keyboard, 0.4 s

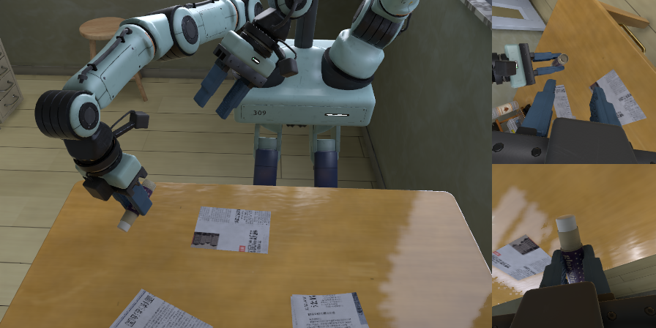R -193 526 525, 22 96 19, -88 11 46, 24. L -58 394 643, -59 74 -31, 66 67 34, 45. Camera 609, 0 64 77, 100 0 0

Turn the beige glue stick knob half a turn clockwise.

R> a15 f28 s26 k12 q15 j7 x6
